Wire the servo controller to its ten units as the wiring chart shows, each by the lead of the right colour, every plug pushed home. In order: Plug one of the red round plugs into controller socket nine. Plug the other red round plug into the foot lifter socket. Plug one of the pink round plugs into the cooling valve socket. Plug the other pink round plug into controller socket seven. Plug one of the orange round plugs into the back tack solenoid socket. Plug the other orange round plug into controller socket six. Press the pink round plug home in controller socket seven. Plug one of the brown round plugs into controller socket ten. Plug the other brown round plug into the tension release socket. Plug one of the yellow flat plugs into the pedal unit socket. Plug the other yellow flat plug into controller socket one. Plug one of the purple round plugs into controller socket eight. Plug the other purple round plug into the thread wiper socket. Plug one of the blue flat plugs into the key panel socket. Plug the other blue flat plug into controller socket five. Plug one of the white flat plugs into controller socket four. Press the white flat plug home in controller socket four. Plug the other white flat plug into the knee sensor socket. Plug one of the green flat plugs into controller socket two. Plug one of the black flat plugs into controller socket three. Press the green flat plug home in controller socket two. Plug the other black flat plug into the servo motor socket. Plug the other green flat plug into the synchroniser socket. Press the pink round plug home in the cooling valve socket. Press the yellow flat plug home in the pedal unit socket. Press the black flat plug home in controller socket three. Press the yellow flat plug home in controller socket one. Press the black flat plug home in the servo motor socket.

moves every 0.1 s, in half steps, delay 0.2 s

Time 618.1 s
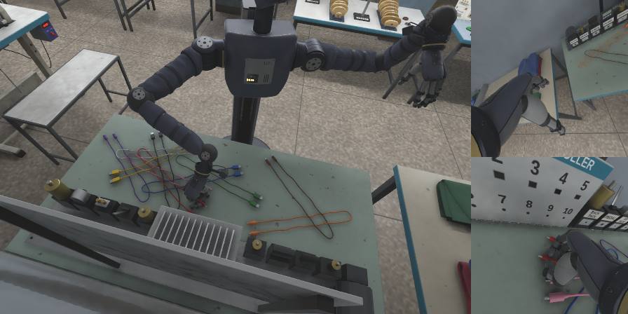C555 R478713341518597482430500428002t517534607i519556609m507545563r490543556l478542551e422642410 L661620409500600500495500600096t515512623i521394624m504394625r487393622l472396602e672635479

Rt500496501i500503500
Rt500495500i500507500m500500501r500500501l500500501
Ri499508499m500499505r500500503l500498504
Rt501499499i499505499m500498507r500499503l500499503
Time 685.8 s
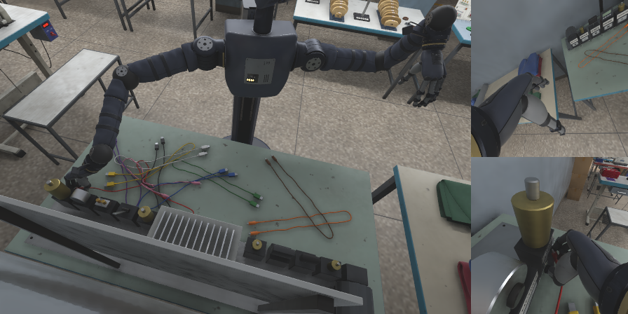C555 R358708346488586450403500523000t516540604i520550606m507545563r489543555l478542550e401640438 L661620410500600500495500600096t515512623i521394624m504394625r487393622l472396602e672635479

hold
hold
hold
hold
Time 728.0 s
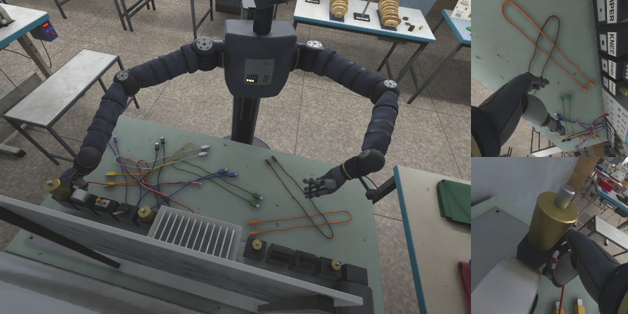C555 R357707348496597477402500519000t518535606i518556608m506545563r490543556l478542551e405640431 L574676341406534500466406500096t515512623i521394624m504394625r487393622l472396602e644627415

hold
R501498501
hold
Rt500517490
hold
Rt499513493i503486491
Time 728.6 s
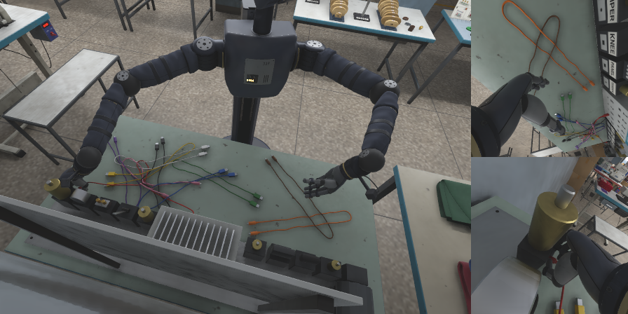C555 R357707348496597477402500519000t518535606i518557608m506545563r490543556l478542551e405640431 L574676342406534500466406500096t515512623i521394624m504394625r487393622l472396602e645627415

Rt500504498i501495497
R501498504t501499500i500501500
Rt501498500i500502500
Rt500496500i499503500
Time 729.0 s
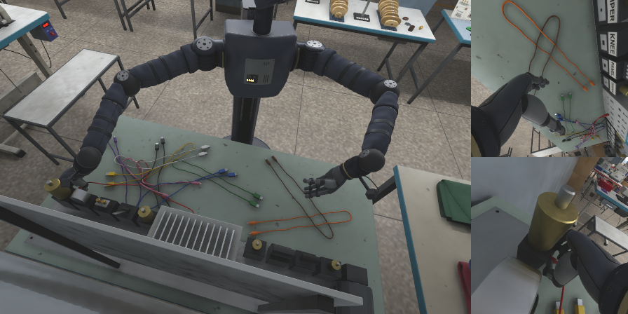C555 R358707348496597477402500519001t518535606i518557609m506545563r490543556l478542551e405640431 L575676342406534500466406500096t515512623i521394624m504394625r487393622l472396602e645627415

Rt500495500i500504500
Rt499495501i499507499m500499505r500498504l501498502
Rt499498500i499505499m500498507r500499503l500499503
Rm500499507r500498507l500498506
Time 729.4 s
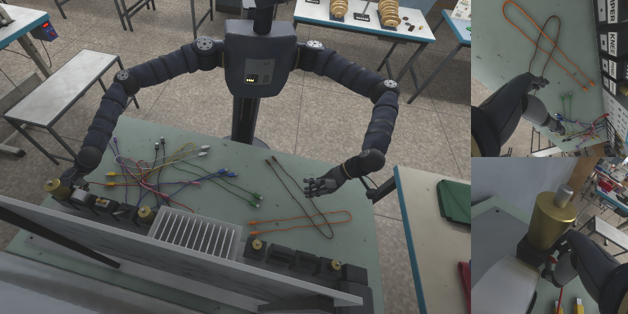C555 R358707349496597477402500519009t518529606i518563608m506544564r490543557l478541551e405640432 L575676342406534500466406500096t515512623i521394624m504394625r487393622l472396602e645627415

Rm500500506r500499504
Rr500500504l500500502
Rr500500502l500500502
R500498500m500500501r500500502
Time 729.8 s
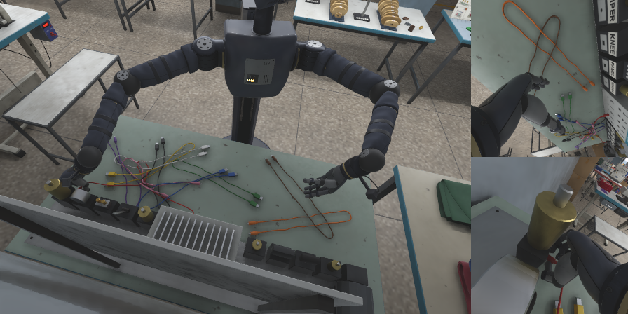C555 R358707349496597477402500519010t517529606i517566608m506543573r490541563l478540557e405640432 L575676342406534500466406500096t515512623i521394624m504394625r487393622l472396602e645627415

R500492503i500499500m500500501r500499502l501499502
R501482504r500499502
R506472509500498500500
R510466513500492500500
R517464523500482500500
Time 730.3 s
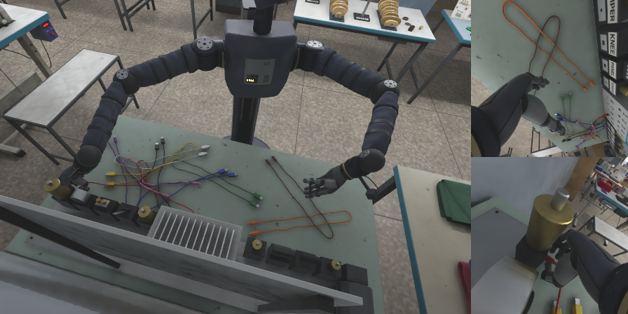C555 R358704349496597477402500518010t517529606i517565608m506543574r490540566l479539559e404638434 L575676342406534500466406500096t515512623i521394624m504394625r487393622l472396602e645627415

R522464531500472500500
R527468536499468499500
R527470536499468499500
R529472536499466499500
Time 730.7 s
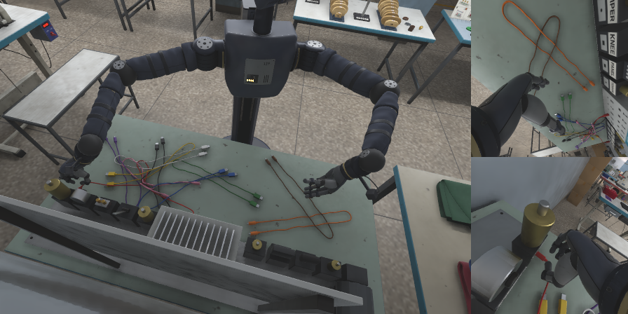C555 R362697355499597476400500503010t517529606i517565608m506543574r490540566l479539559e398634447 L575676342406534500466406500096t515512623i521394624m504394625r487393622l472396602e645627415

R531474534499466499500
R529474536500466500500
R527472536500468500500
R522474531499472499500
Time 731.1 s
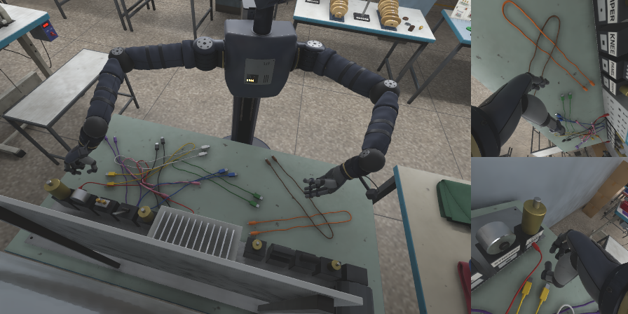C555 R368691362505597476402500479010t517529606i517565608m506543574r490540566l479539559e395631461 L575676342406534501466406500096t515512623i521394624m504394625r487393622l472396602e645627415

R520478526499476499500
R515484518499482499500
R511490511500488500500
R506496506
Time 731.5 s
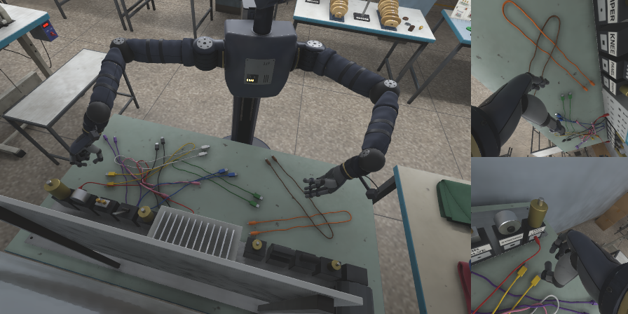C555 R373686368510597477408499460010t517529606i517565608m506543574r490540566l479539559e394629471 L575676342406534500466406500096t515512623i521394624m504394625r487393622l472396602e645627415

hold
hold
R510502496500496500500
R523504492501490501500
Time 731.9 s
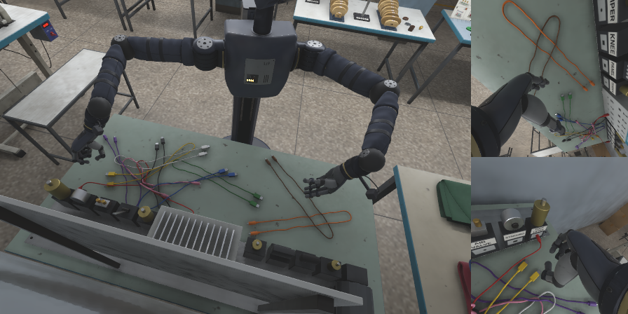C555 R374685370510597477410499457010t517529606i517565608m506543574r490540566l479539559e394629472 L575676342406534500466406500096t515512623i521394624m504394625r487393622l472396602e645627415

R538504487503486503500
R548506483504482504500
R561510479506476506500
R569514476507472507500
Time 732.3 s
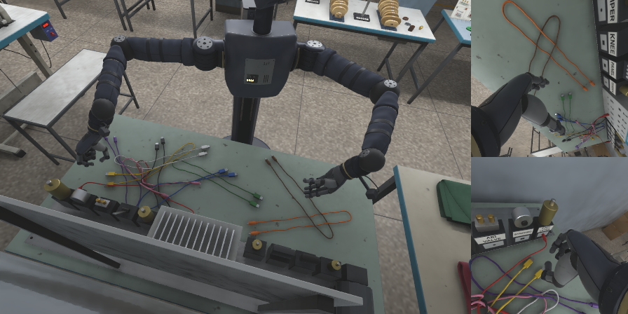C555 R382686367511597480415498448010t517529606i517565608m506543574r490540566l479539559e394629471 L575676342406534500466406500096t515512623i521394624m504394625r487393622l472396602e645627415

R572514476507470507500
R575514476507470507500
R575514476506472509500
R575514476506472509500
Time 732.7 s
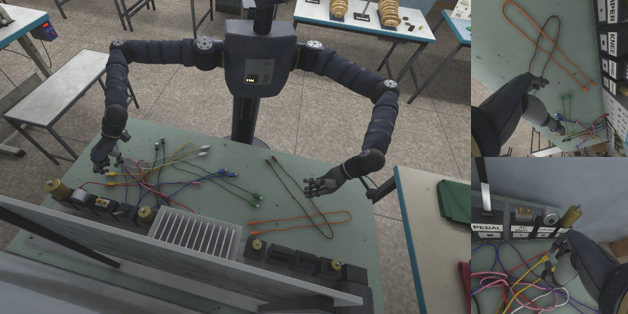C555 R397689362509599487428497431010t517529606i517565608m506543574r490540566l479539559e395630465 L575676342406534500466406500096t515512623i521394624m504394625r487393622l472396602e645627415

R575514476507470507500
R575514476507470507500
R572514476507470507500
R572514476507472507500
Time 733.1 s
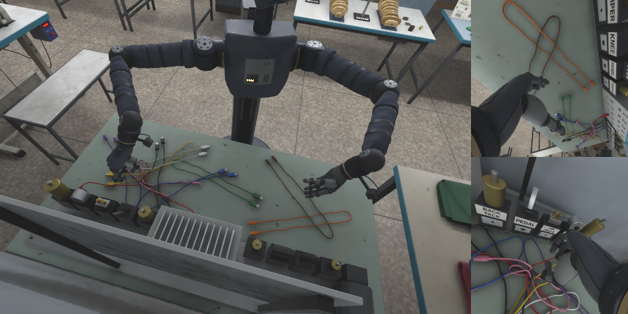C555 R413692358505600493445497417010t517529606i517565608m506543574r490540566l479539559e396632457 L575676342406534500466406500096t515512623i521394624m504394625r487393622l472396602e645627415

R574514475507472507500e510506451
R574516475507472507500
R572522474504472507500
R568536475506476506500
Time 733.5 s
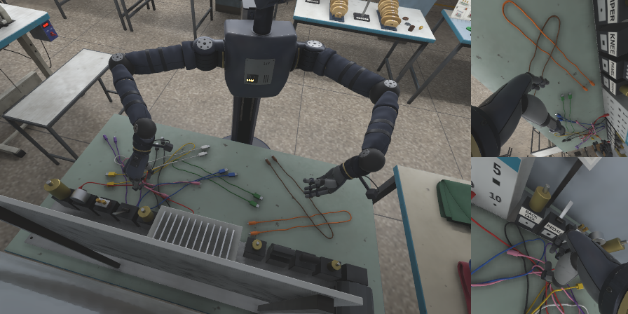C555 R428695352500600499464499407010t517529606i517565608m506543574r490540566l479539559e398634446 L575676342406534500466406500096t515512623i521394624m504394625r487393622l472396602e645627415

R550546479503484503500
R531550486
R516542493
R509530497500500500500
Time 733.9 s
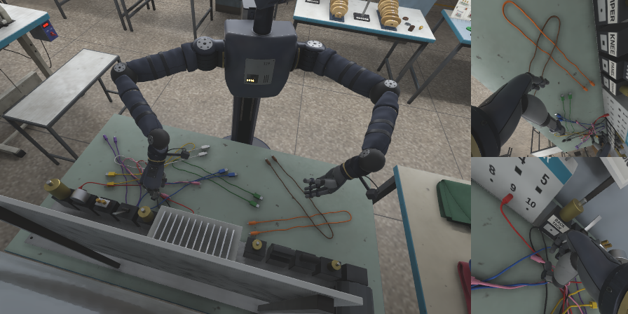C555 R439704348497600501475501403010t517529606i517565608m506543574r490540566l479539559e402638437 L575676342406534500466406500096t515512623i521394624m504394625r487393622l472396602e645627415

R503514500
R500504500
hold
hold
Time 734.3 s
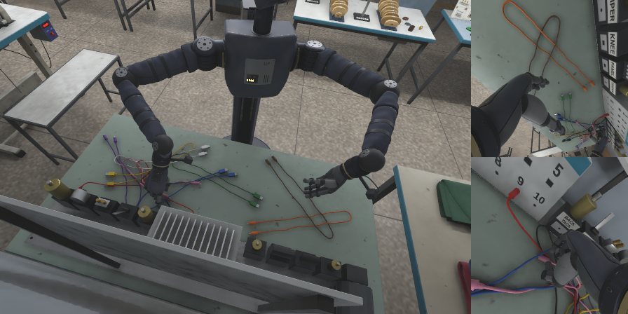C555 R440708348497600501475501403010t517529606i517565608m506543574r490540566l479539559e403639436 L575676342406534500466406500096t515512623i521394624m504394625r487393622l472396602e645627415

R500500500
hold
R500502500499502501500
R501504501500504503500
R504506501500504503500
R503508500500504503500
R501508501501504504500
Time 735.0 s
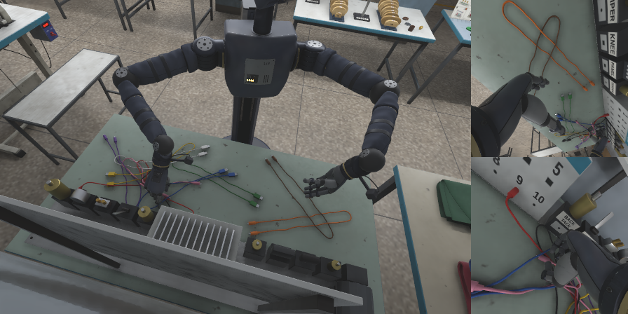C555 R440709348496600501474500404010t517529606i517565608m506543574r490540566l479539559e403640435 L575676342406534500466406500096t515512623i521394624m504394625r487393622l472396602e645627415

R500506503501504504500
R501506501500504503500
R501506501501504501500
R501506501501504501500
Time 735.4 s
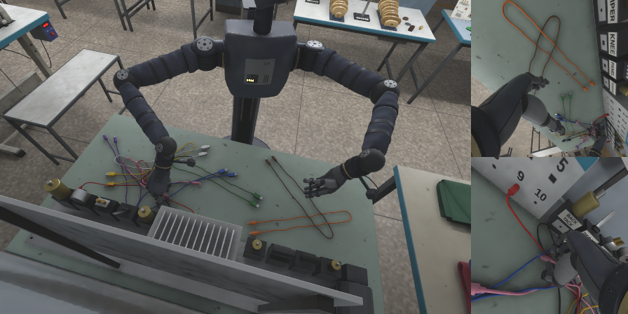C555 R441711348493600502471500404010t517529606i517565608m506543574r490540566l479539559e404641433 L575676342406534500466406500096t515512623i521394624m504394625r487393622l472396602e645627415

R501506501
R501508501
R501506501
R500506500
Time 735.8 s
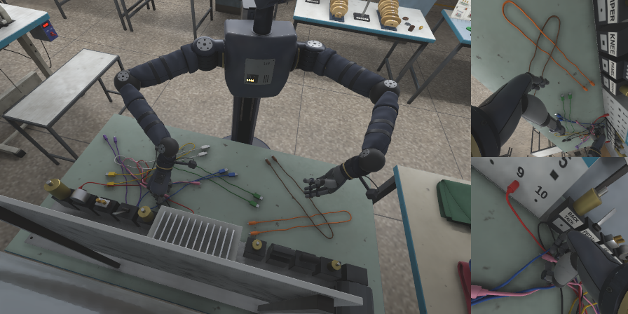C555 R441712348493600503469500405010t517529606i517565608m506543574r490540566l479539559e404641433 L575676342406534500466406500096t515512623i521394624m504394625r487393622l472396602e645627415

hold
hold
R500502500
hold
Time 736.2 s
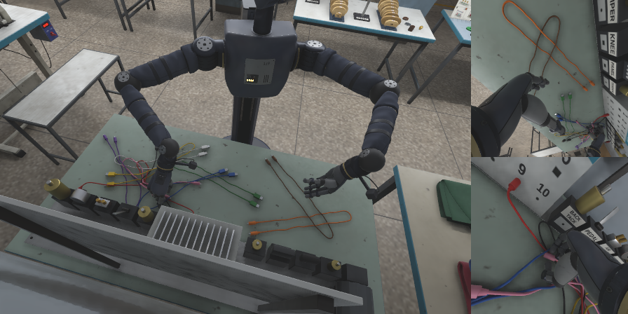C555 R441713348493600503469500405010t517529606i517565608m506543574r490540566l479539559e405642433 L575676342406534500466406500096t515512623i521394624m504394625r487393622l472396602e645627415

hold
hold
hold
Rt500504501i500496500
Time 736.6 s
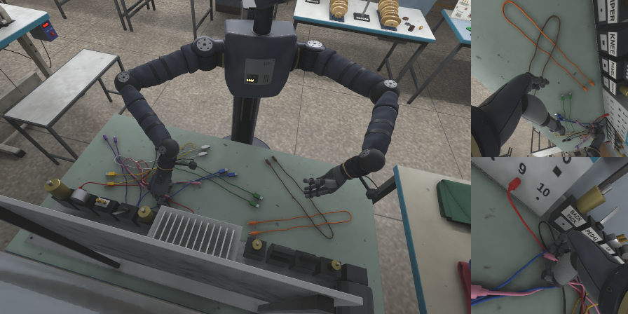C555 R441713348493600502469500405010t517529606i517565608m506543574r490540566l479539559e405642432 L575676342406534500466406500096t515512623i521394624m504394625r487393622l472396602e645627415

Rt500505500i500495500
Ri500495500
Ri500495500
Rt500501500i501495500
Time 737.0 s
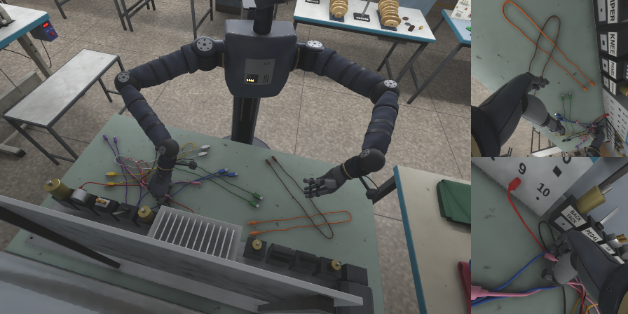C555 R441713348493600502469500405005t517533606i518561608m506543574r490540566l479539559e405642432 L575676342406534500466406500096t515512623i521394624m504394625r487393622l472396602e645627415

Rt500498500i501494499
Rt501497500i501494499
Ri501494499
Rt500499500i500494499
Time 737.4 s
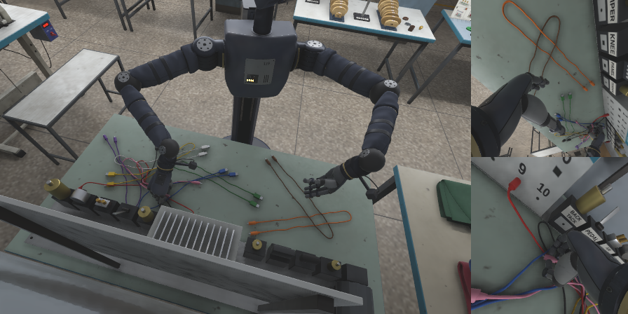C555 R441713348493600502469500405003t517532606i519557609m506543574r490540566l479539559e405642432 L575676342406534500466406500096t515512623i521394624m504394625r487393622l472396602e645627415

Ri501494498
Rt500504499i501495497
Rt501512495i502489492m500500498r500500498l500501498
Rt502519490i504483487m500500497r500500497l500500497
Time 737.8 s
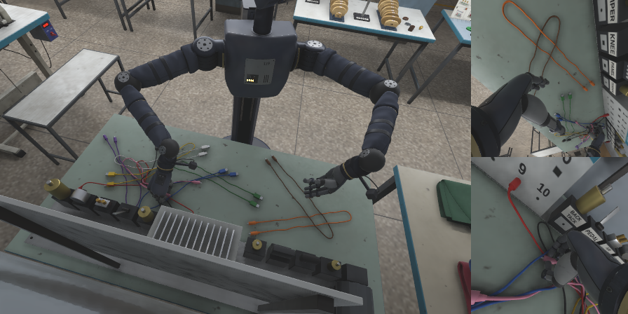C555 R441713348493600503469500405004t517530607i519554609m506543574r490540566l479539559e405642432 L575676342406534500466406500096t515512623i521394624m504394625r487393622l472396602e645627415

Rt502520488i504480484m500500497r500500497l501500497
Ri503480485m500500497r500500497l501501498
Rm500500497r500500497l501501498
Rt502519488m500500497r500500497l500500498
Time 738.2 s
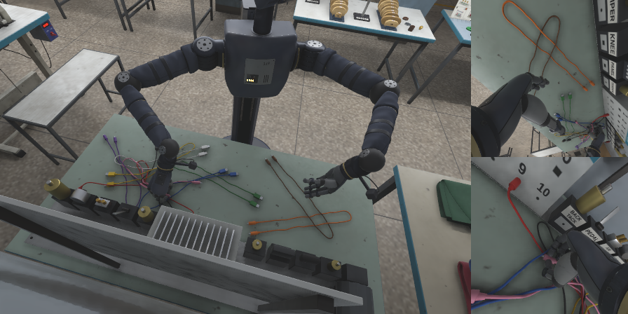C555 R441713348493600503469500405000t518533607i519554609m506543571r490540563l479539556e405642432 L575676342406534500466406500096t515512623i521394624m504394625r487393622l472396602e645627415

Rt502519488m500500497r500500497l500500498
hold
Rt502519488i505479485m500500497r500501497l500501498
R499498501
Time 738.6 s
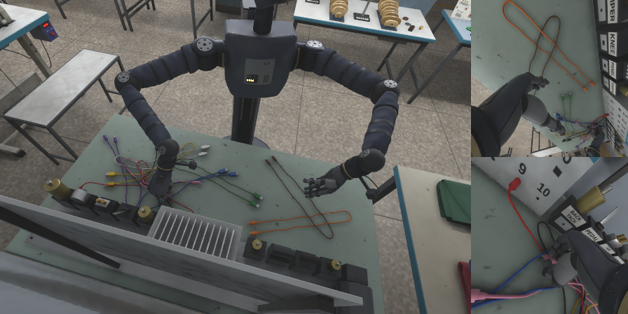C555 R441713348493600503469500405000t518534607i519554609m507543567r491540559l479540554e405642432 L575676342406534500466406500096t515512623i521394624m504394625r487393622l472396602e645627415

R493492504
R487484507500502500500t502520488i505479484m500501498r499501499l500501499
R480472508497508500500
R476462510496516499500
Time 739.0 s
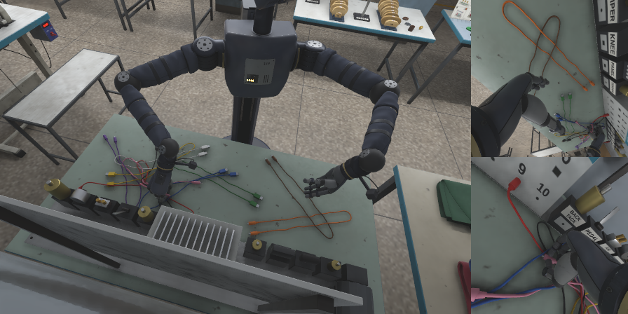C555 R440712349493600503469500405000t518534607i519554609m507543564r491541557l479541552e404641434 L575676342406534500466406500096t515512623i521394624m504394625r487393622l472396602e645627415

R472460511496524499500m500501499r500502499
R470462510494530497500
R469470505494532497500
R472482503496532496500
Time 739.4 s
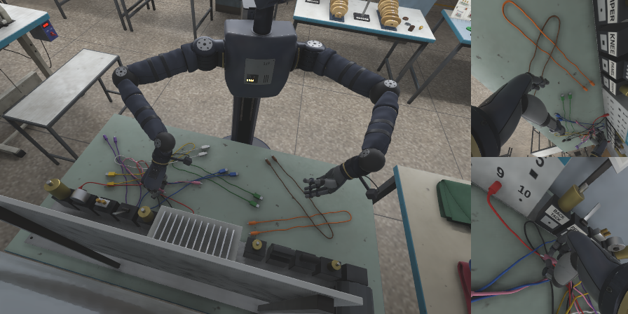C555 R435705351494600500456498410000t518534607i519554609m507545562r490543556l479542551e402639438 L575676342406534500466406500096t515512623i521394624m504394625r487393622l472396602e645627415

R472492500496532496500
R472496500494532497500
R472498497493532499500e501496496
R472500497494532497500e503496492
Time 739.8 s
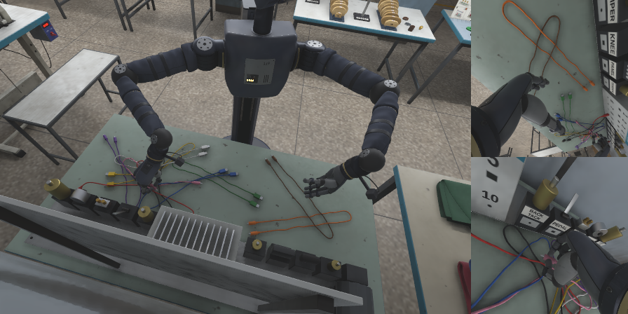C555 R428701351497600497436496423001t518534607i519554609m507545562r490543556l479542551e402638438 L575676342406534500466406500096t515512623i521394624m504394625r487393622l472396602e645627415

R472500497494532497500
R473500498494532497500
R475498497494532497500
R473500498494532497500
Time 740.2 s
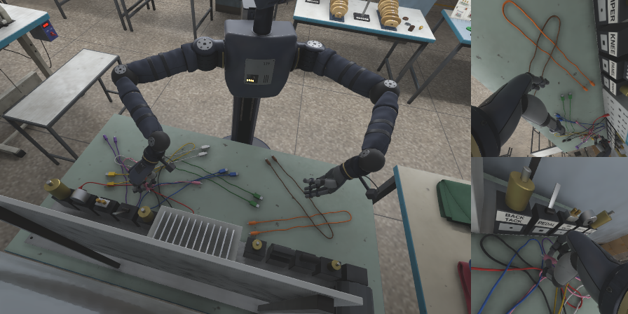C555 R423701350498600493419494441001t518534607i519554609m507545562r490543556l479542551e402638436 L575676342406534500466406500096t515512623i521394624m504394625r487393622l472396602e645627415

R470500498494532497500
R470500498494532497500
R472500497493532496500
R473500496492532497500
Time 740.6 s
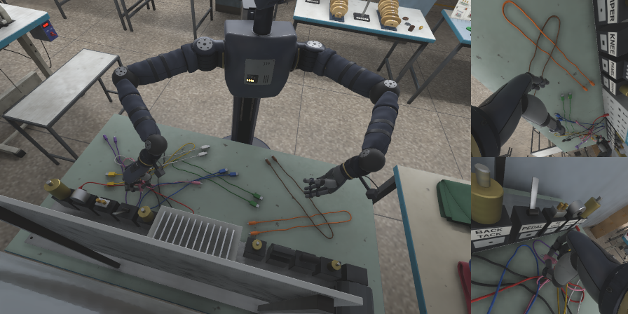C555 R416701350498599490408494462001t518534607i519554609m507545562r490543556l479542551e403639434 L575676342406534500466406500096t515512623i521394624m504394625r487393622l472396602e645627415

R472500497494532497500
R472502497494530497500
R472506497494532497500
R472508497494532497500
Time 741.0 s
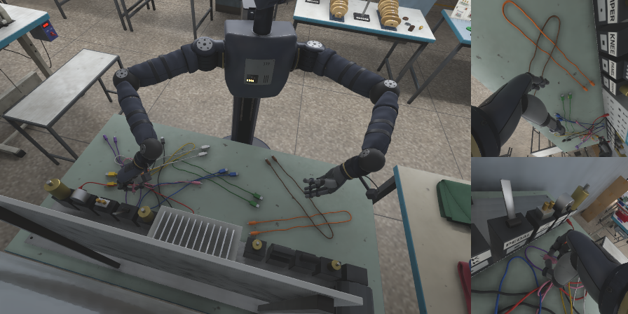C555 R410701349498599485401496485001t518534607i519554609m507545562r490543556l479542551e404640432 L575676342406534500466406500096t515512623i521394624m504394625r487393622l472396602e645627415

R469514494494532497500
R469518491494530497500
R470518490494526497500
R475514491496522499500
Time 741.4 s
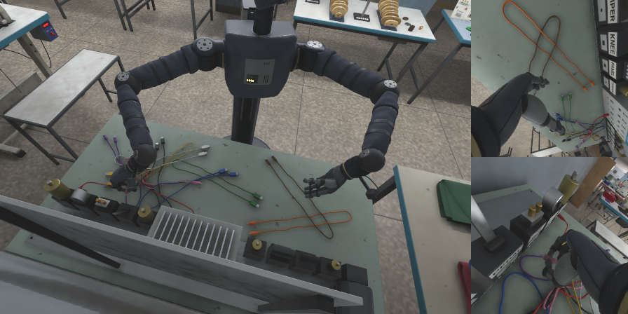C555 R404704347496598482400498509001t518534607i519554609m507545562r490543556l479542551e407642429 L575676342406534500466406500096t515512623i521394624m504394625r487393622l472396602e645627415

R480512494497518500500
R489508497497512500500
R494504500
R497500500
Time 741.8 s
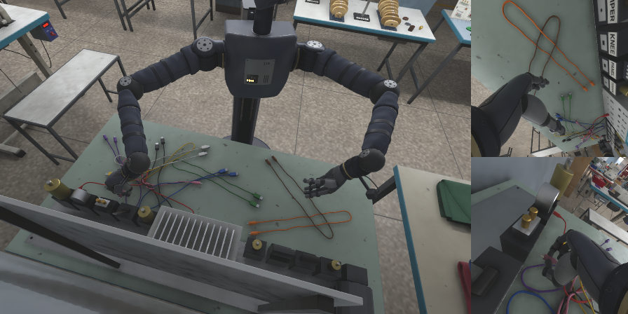C555 R399707346495598480403500524001t518534607i519554609m507545562r490543556l479542551e409643426 L575676342406534500466406500096t515512623i521394624m504394625r487393622l472396602e645627415

hold
hold
R500500497
R500498494
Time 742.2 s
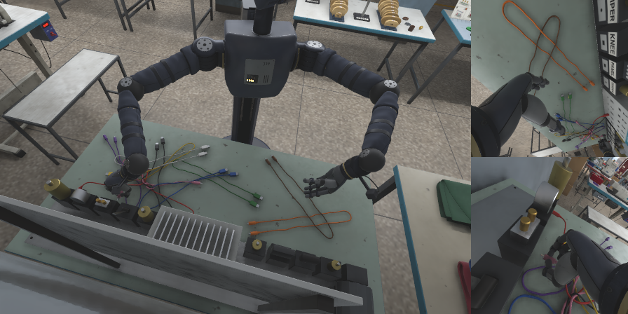C555 R398707346494598479403500525001t518534607i519554609m507545562r490543556l479542551e408644426 L575676342406534500466406500096t515512623i521394624m504394625r487393622l472396602e645627415

R499498490497500500500
R499498490496500501500
R499498490496500501500
R499498490
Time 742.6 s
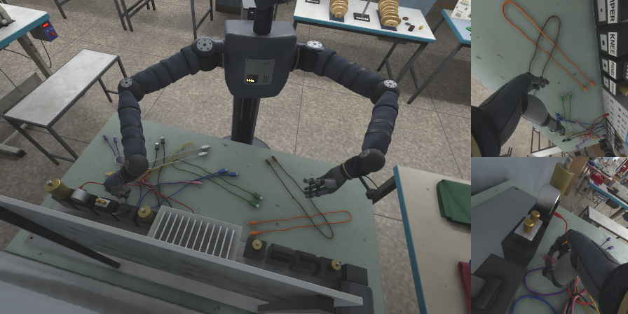C555 R398707344494597478403500525001t518534607i519554609m507545562r490543556l479542551e409644425 L575676342406534500466406500096t515512623i521394624m504394625r487393622l472396602e645627415

R500498492497500500500
R500498494
hold
hold
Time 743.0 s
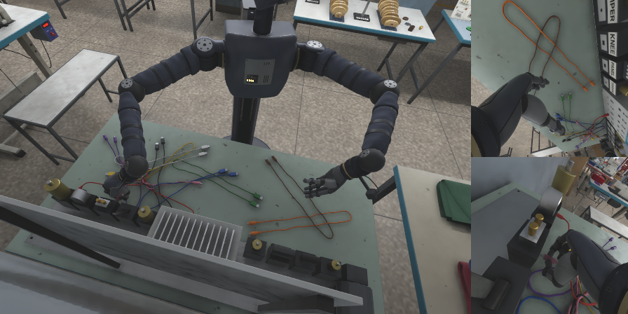C555 R398706342494597476403500525001t518534607i519554609m507545562r490543556l479542551e410644425 L575676342406534500466406500096t515512623i521394624m504394625r487393622l472396602e645627415

hold
R499500499
R500500497
R500500497
R500500497499500501500
R500500497
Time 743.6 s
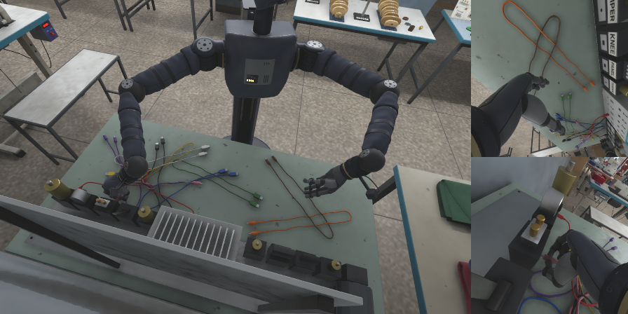C555 R398706341494597476403500525001t518534607i519554609m507545562r490543556l479542551e410644424 L575676342406534500466406500096t515512623i521394624m504394625r487393622l472396602e645627415

R500502497
R500500497
R500500497
R500500497
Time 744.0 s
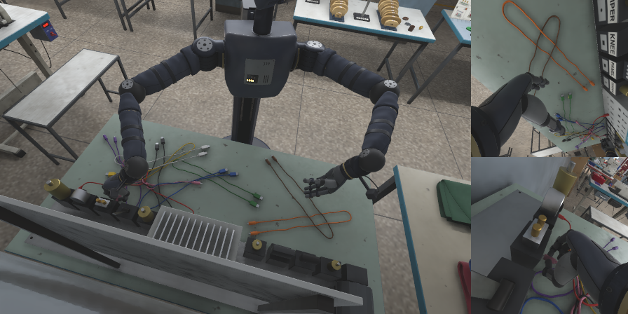C555 R398707341493597475403500525001t518534607i519554609m507545562r490543556l479542551e410644424 L575676342406534500466406500096t515512623i521394624m504394625r487393622l472396602e645627415

R499498496
R500498494
hold
R503500500
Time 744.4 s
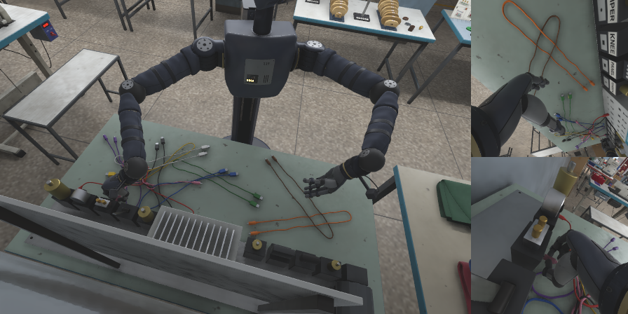C555 R397707340493597475403500526001t518534607i519554610m507545562r490543556l479542551e411644423 L574676342406534500466406500096t515512623i521394624m504394625r487393622l472396602e645627415

hold
hold
hold
hold
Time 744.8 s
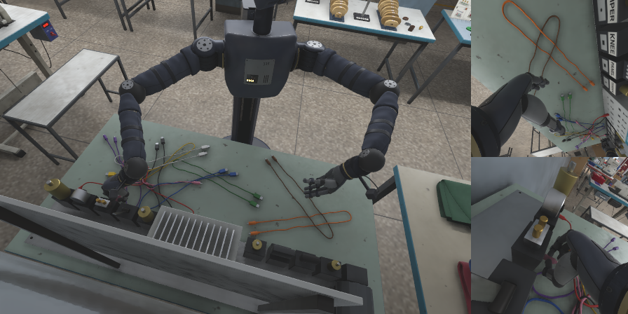C555 R397707340493597475403500525001t518534607i519554610m507545562r490543556l479542551e411644423 L574676342406534500466406500096t515512623i521394624m504394625r487393622l472396602e645627415

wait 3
R501498499
R500498497
hold
R500500500
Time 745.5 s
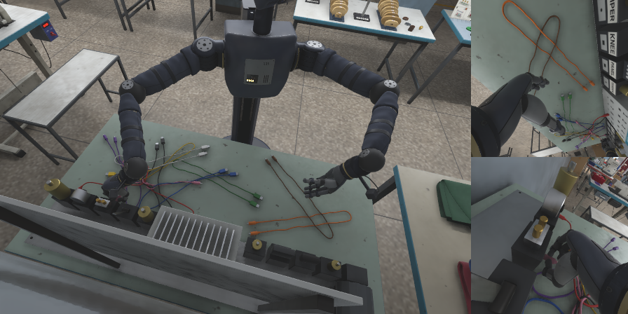C555 R397707340493597475403500526001t518534607i519554610m507545562r490543556l479542551e411644423 L575676342406534500466406500096t515512623i521394624m504394625r487393622l472396602e645627415

hold
hold
hold
hold
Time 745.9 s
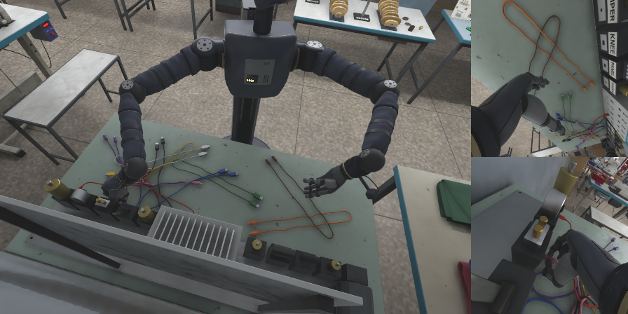C555 R397707340493597475403500525001t518534607i519554610m507545562r490543556l479542551e410644423 L575676342406534500466406500096t515512623i521394624m504394625r487393622l472396602e645627415

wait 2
R501498496
R500498492
R499500487
R499500487
R500500489
R500500489
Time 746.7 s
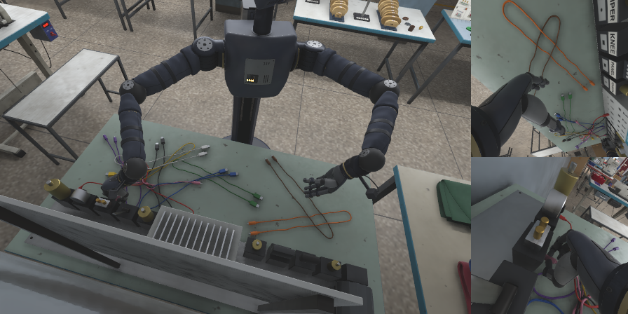C555 R397707340493597475403500526001t517534607i519554610m507545562r490543556l479542551e411644422 L575676342406534500466406500096t515512623i521394624m504394625r487393622l472396602e645627415

R499500487
hold
R500500489
hold
